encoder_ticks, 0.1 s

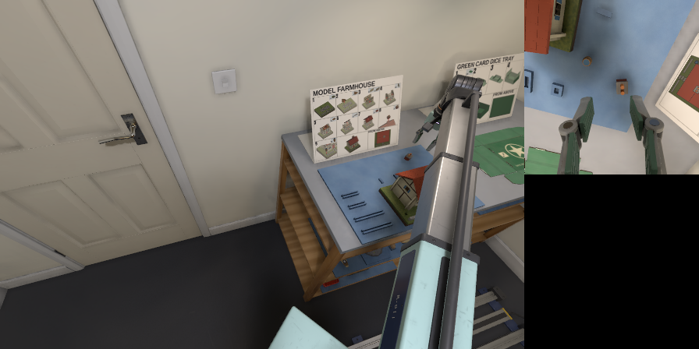R joints -7 97 210 210 0 -97 23, 917 101 981, 0 0 -100, 28 96 0, 43. Torso joints 605. Base. Camera 17 215 1590, 51 38 -77, 59 -81 0
1972,3156,210,210,2045,939,2308,43,605,0,0,2048

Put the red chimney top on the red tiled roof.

1967,3128,220,220,2045,968,2281,43,605,0,0,2048
